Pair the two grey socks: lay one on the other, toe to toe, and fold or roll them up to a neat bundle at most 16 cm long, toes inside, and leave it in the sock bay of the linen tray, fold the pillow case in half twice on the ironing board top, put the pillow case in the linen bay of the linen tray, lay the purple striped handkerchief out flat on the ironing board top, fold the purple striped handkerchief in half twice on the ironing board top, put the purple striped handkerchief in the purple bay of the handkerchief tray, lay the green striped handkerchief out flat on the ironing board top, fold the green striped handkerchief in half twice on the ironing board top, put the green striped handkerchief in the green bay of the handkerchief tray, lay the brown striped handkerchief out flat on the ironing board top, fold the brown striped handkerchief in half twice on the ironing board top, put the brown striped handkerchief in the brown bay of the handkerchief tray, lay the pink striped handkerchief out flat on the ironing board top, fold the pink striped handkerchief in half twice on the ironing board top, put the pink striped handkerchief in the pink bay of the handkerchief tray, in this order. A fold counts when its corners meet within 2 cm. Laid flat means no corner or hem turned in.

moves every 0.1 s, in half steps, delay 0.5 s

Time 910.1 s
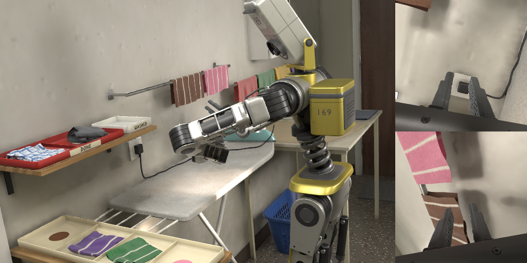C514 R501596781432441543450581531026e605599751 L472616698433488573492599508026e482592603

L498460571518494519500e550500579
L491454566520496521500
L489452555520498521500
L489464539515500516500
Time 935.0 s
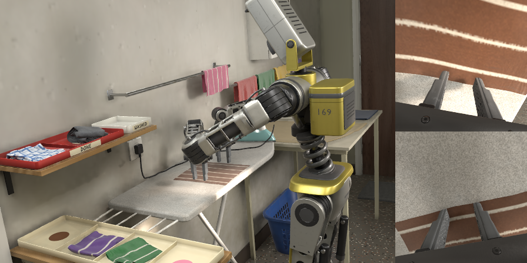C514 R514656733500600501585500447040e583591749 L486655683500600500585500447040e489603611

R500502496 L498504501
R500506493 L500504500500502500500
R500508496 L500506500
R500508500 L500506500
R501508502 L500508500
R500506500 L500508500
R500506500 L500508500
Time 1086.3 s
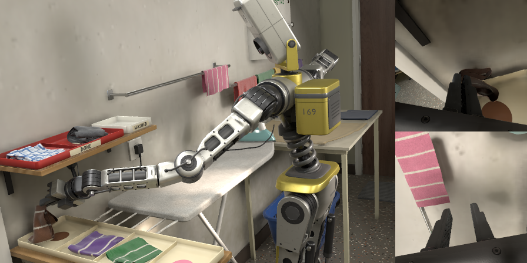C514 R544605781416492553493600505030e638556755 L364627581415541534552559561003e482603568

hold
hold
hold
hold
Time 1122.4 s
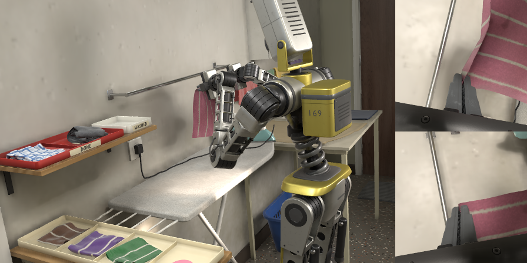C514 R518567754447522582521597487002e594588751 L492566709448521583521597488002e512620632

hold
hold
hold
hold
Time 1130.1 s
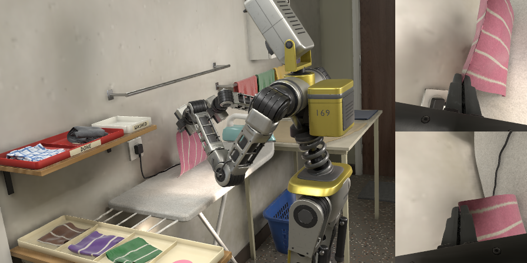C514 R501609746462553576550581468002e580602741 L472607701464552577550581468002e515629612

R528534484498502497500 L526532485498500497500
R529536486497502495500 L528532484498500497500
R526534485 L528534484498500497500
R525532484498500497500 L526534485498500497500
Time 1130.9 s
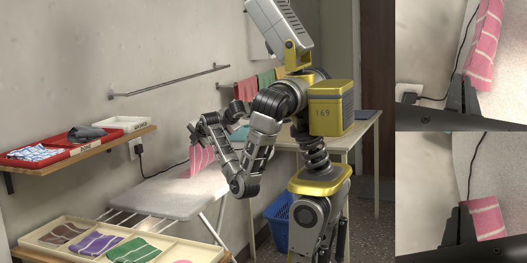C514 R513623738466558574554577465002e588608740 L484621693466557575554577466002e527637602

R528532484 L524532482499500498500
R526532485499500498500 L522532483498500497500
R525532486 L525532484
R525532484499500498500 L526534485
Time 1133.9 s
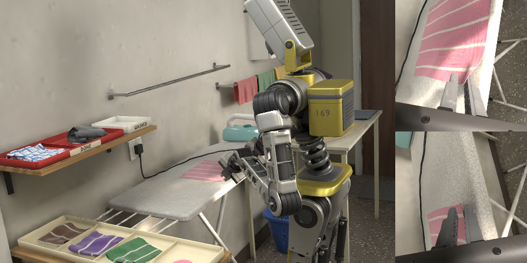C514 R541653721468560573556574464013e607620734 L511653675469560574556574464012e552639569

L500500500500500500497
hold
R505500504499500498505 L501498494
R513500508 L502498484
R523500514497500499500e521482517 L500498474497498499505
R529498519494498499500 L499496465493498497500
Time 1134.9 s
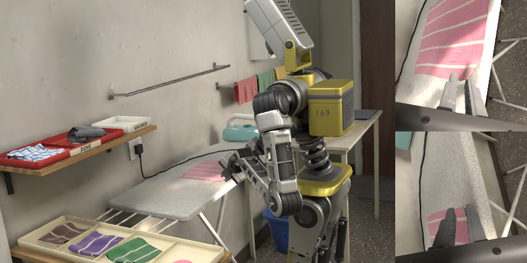C514 R544653723468561573557573463018e610618736 L511653671469560573557574463018e552638566

R494470516477494486503 L480472499475494487500
R489472516477494486500 L481474503475496487500
R485476514477494486500 L481476508476494485505
R480480510477494486500 L480478513476494485500
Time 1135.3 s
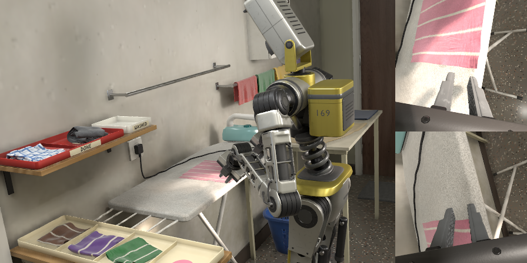C514 R549650727471572563563564457025e617610742 L509650665471571564563565457025e549639568

R475484509477496486504 L478482517475494487500
R469486511478496488500 L476484522478494488500
R467486512479496490500 L478484529481496489503e419468552
R468488513481496489500 L478488529481496489500e374448519
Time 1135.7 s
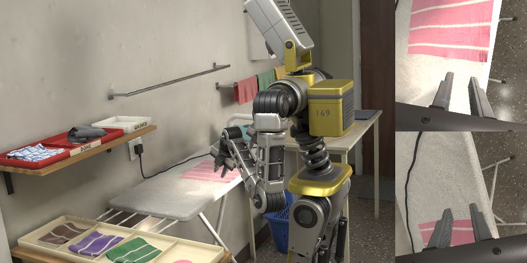C514 R546644730476584548571549449028e618603747 L505644666476584549571549449030e539641585

R467490512482494490503 L475494524479496490500e380440513
R467494512482494490500 L476498522481496489500e412442522
R467500515482496490500 L479500523484494489503e439450527
R464504514484496489500 L477502524485494491500e459458532
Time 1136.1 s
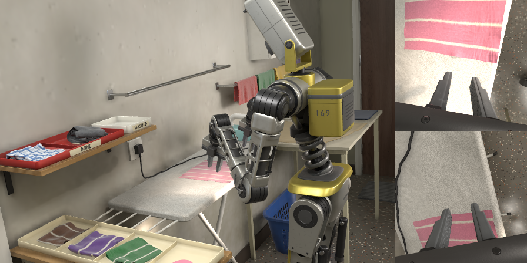C514 R540641733483593532577533445032e612601748 L500640671483593533577533445033e525636601

R463508512485496491500 L480508525485496491500e470462534
R463512512486498493500 L484514527485498491500e476464532
R463514512486498493503 L484516527487498492500e478466529
R462514511488496493500 L482516524488496493500e480466527
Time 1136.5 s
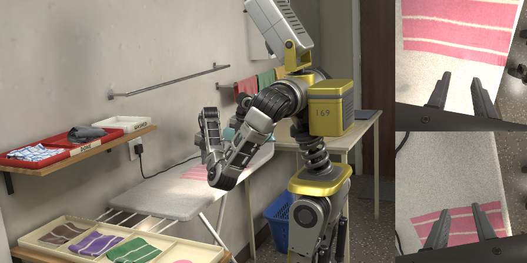C514 R533639736490598518581518444035e605600748 L495639677490598518581519444036e505624606

R467514507490496495500 L484514520490496495505e484468523
R477510505493498497500 L488510515492498495500
R488506503496500498500 L494506509496500498497
Le496494500
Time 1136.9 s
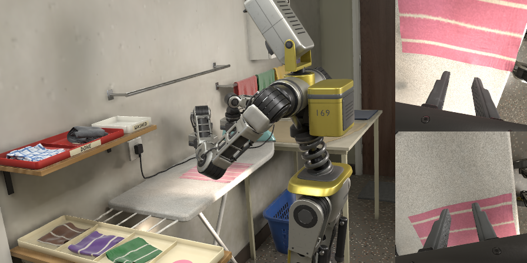C514 R524642739497600506583506445038e596601747 L491641682496600506583506445036e499616613

hold
hold
hold
hold
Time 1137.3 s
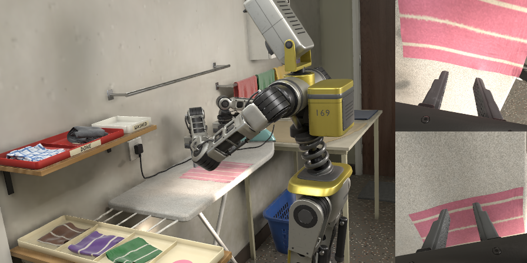C514 R519644740500600500584499446038e590601745 L488644686500600499584500446038e497611618

hold
R500506496500498500504 L502508503500498500500
R498514489500496500500 L506516506500496500505e497498499
R497522488500494500500 L507522507502496499500e492494495
R495526489501494502500 L506526506502494499497e494494494
R498530489501496502500 L508532505
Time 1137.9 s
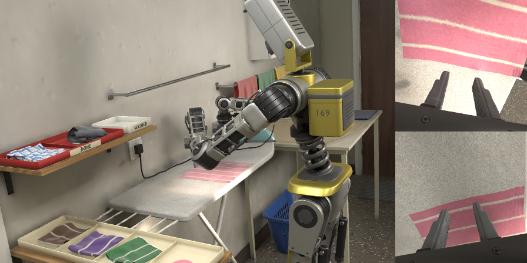C514 R519644740500600500584500446038e590601745 L488644686500600500584500446038e496610617

R499532491500496500500 L507532503500496500500
R498526494500498500503 L507526503
R498516497 L504518502
R499508498500500500497
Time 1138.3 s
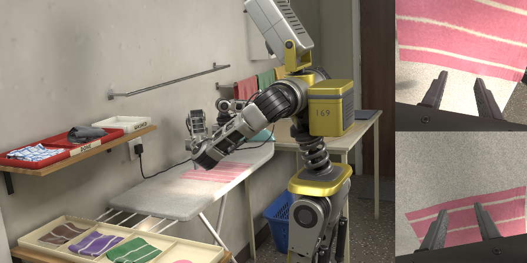C514 R518648738500600500586500449042e589603744 L489648687500600500586500449043e495610617

hold
hold
hold
hold
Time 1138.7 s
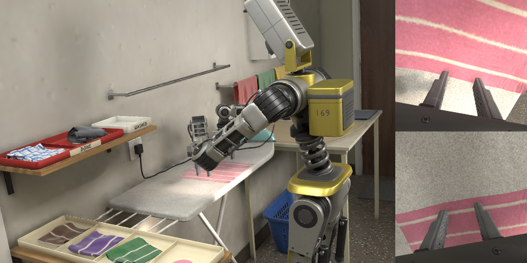C514 R518654736500600500587500451045e590605743 L491654687500600500587500451040e497612617

hold
R503502501 L501504497
R504508502 L500508496
R506510501 L500510496
R503510501 L499508498
R500510500 L500506500
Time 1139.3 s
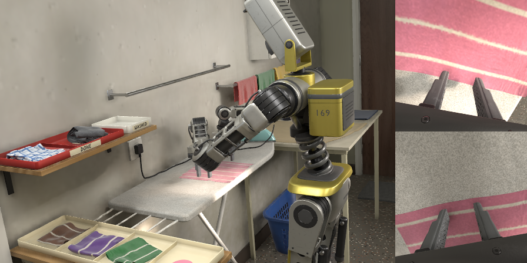C514 R518654736500600500587500451040e589605743 L491655688500600500587500451040e497612617

R500510500 L500506500
R500506500 L500506500
R500506500 L498506501
R500506500 L499506503
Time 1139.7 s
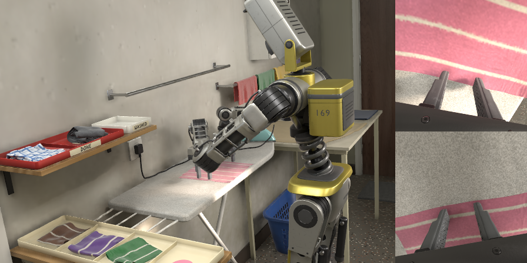C514 R519656736500600500587500451040e590605743 L491656687500600500587500451040e497612616

R500500500 L500500500
R500498500 L500498500
hold
hold
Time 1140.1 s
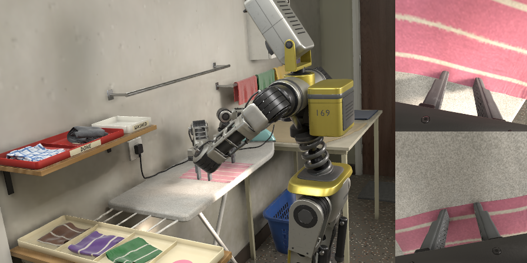C514 R518657736500600500587500451040e590606742 L491657687500600500587500451040e497613616

hold
hold
R500498500 L498498501
R500500500 L498500501
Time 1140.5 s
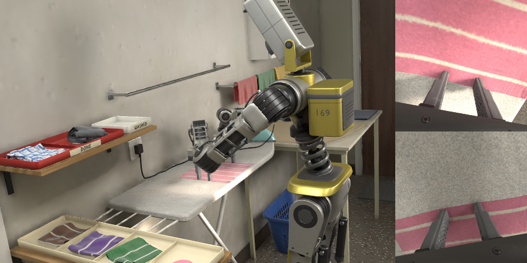C514 R519657736500600500587500451040e590606742 L491657687500600500587500451040e497613616

R500504500 L501504502
R500506500 L501506502
R500508500500500500494 L500506500500500500495
L500508500
R500508500 L500508500500500500497
hold
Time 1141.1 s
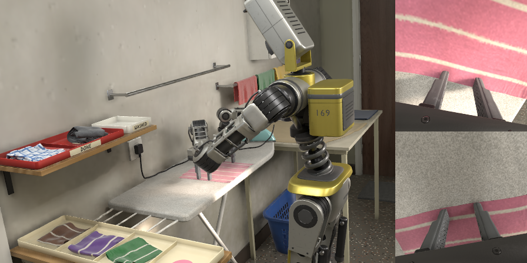C514 R518657736500600500587500451040e590606742 L491657687500600500587500451040e497613616

R500508500500500500493 L500508500500500500494
hold
R498508501500500500494 L500508500500500500494
hold
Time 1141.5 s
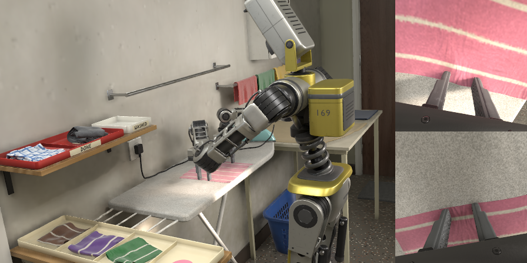C514 R519657736500600500587500451034e590606742 L491657687500600500587500451033e497613616

R500508500502502499494 L497506499500500500494
hold
R500506500500500500494 L500508500500500500494
hold
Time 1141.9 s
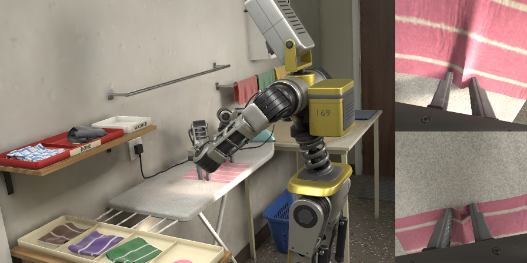C514 R519657736500600500587500451022e590606742 L491657687500600500587500451022e497613616

R498508501500500500497 L499508498499500498497
hold
R500508500500500500495 L498506501498500501495
hold
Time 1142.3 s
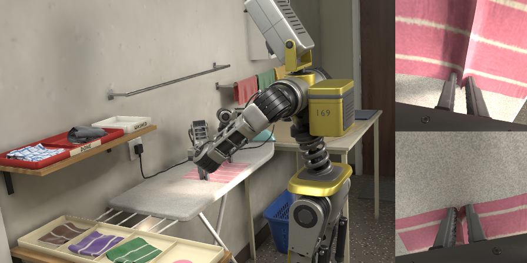C514 R519657736500600501587500450011e590606742 L491657687500600501587500451011e497613616

L499508498
hold
hold
hold
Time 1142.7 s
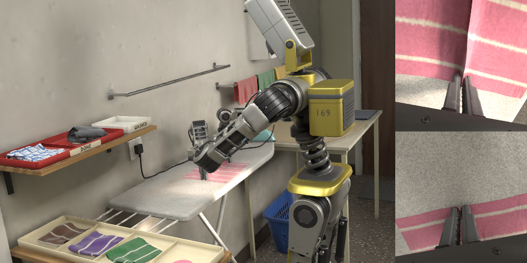C514 R518657736500600501587500450002e590606742 L491657687500600500587500450002e497613616

R500498500 L500498500
R500486500 L500488500
R500470500499498498500 L500472500
R503460498 L502462499
R505458497 L502462499
R506460494 L502462496e486480500
R507462493 L506460491e478474495
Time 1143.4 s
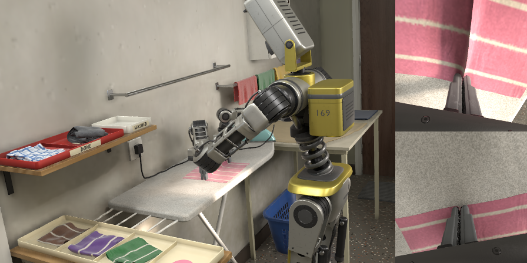C514 R518656736500600501587500450002e590606743 L491656687500600500587500451002e497612616

R512462492 L510460489e476472492
R518462491500502500500e509480513 L513462491e478470495
R520464490e512470518 L516464492499502498500e479470497
R521466489e513468520 L518466491e481470496
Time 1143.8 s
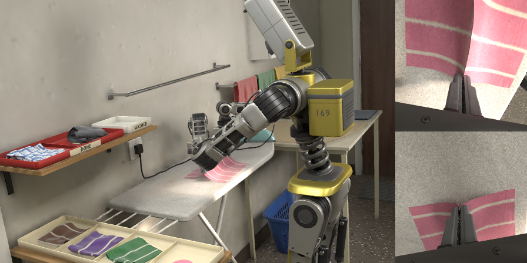C514 R519647735501600500587500451002e590603744 L491648687500600500587500450002e495609616

R520470487499502498500e514468517 L520466487500502500500e481470493
R522472486500502500500e515468516 L521468484e482470490
R524472485501502502500e520470516 L522470483500502500500e482472490
R526474485 L525474484501502502500e484472489
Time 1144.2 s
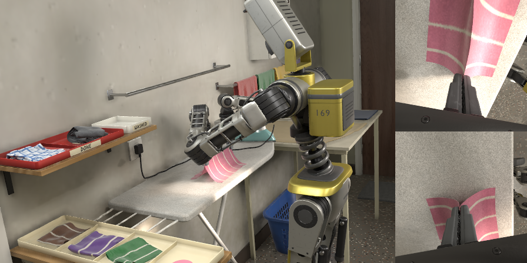C514 R523639733500600501587500450002e592598747 L494639685500600500587500450002e489603615

R528476484499502503500 L525476484501502502500e485470491
R527478483 L525480484501502502500e485470491
R529480482501502502500 L525484484501502502500e487470492
R529482482504502502500e522482508 L528486484501502502500e488470493
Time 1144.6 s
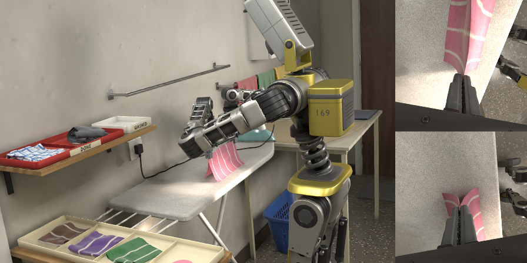C514 R528632730500600501586501449002e596591751 L499632681499600500586501449002e485596613

R530486480502502503500e524474511 L528488484501502502500e488470493
R534492478 L529492482502502503500e488470493
R534498478502502503500 L530496480503502505500e490472492
R534500478503502505500 L532500479503502505500e494474494
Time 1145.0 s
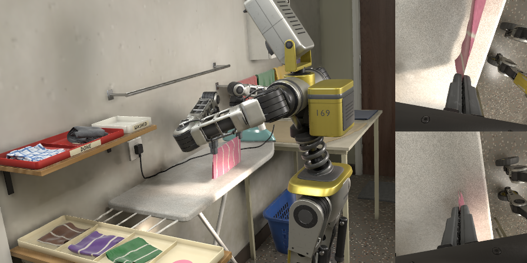C514 R534627726498600502585503448002e600590752 L504627678497600501585503448002e482590611

R532502477503500505500 L530502480502500503500
R527504483502500503500 L524502485502500503500
R517504489501500502500 L517502489
R508502495
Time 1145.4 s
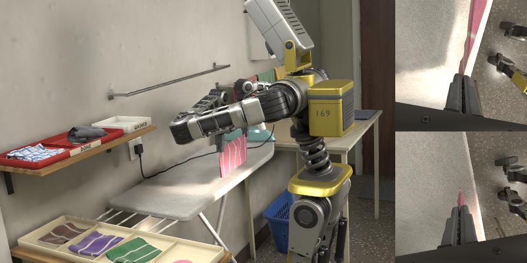C514 R541625722495600504585506447002e606586754 L511626674494600503584507447002e480583610

L503500501
hold
L500500500
R500500500501500502500
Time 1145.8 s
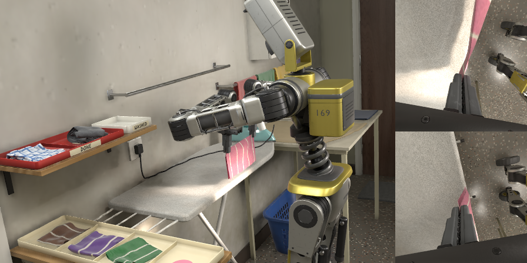C514 R547626718492600505584509447002e610586754 L516626670492600505584510447002e479582609

L500500500501500502500
L500500500
hold
hold
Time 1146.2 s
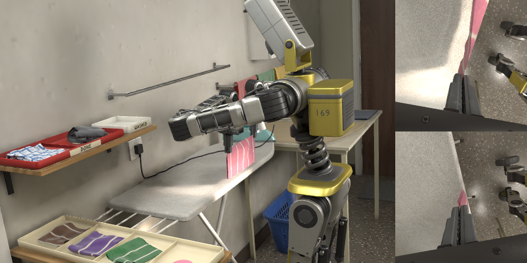C514 R547626718492600505584509447002e610586754 L517626670492600505584509447002e479582610

hold
hold
hold
hold
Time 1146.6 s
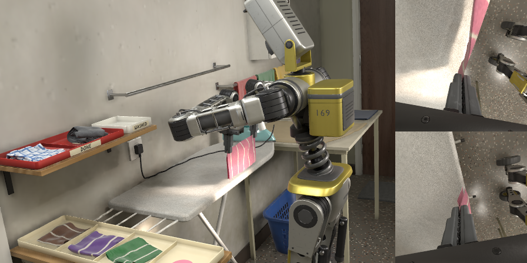C514 R547626718492599506584510447002e611586754 L517626670491599505584510447002e479582610

R508504495499500498500 L509502496499500498500
R516508487498500497500 L520506494498500497500
R516516487496502493500 L520516494496502493500
R507522493493502490500 L511524495493502490500
R491524504493500490500 L492522505492500488500
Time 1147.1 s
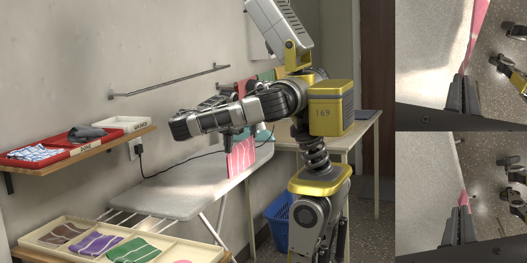C514 R547626718492599506584510447002e611586754 L517626670491599505584510447002e479582610

R476520515493500490500 L475518516493500490500
R471512521493500490500 L466512522495500489500
R468508523493500490500 L465508520495500489500
R465510523493500490500 L465508520493500490500
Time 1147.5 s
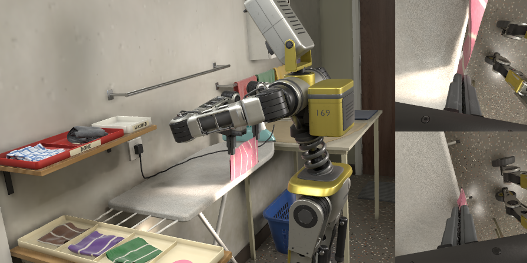C514 R550629716497600503584504446002e611587754 L520629669496600502584504446002e480584610

R466514522493500490500 L468512523493500490500
R471518521495500492500 L472518523495500492500
R473520520496500493500 L473522520496500493500
R474524519496500493500 L471526518496500493500
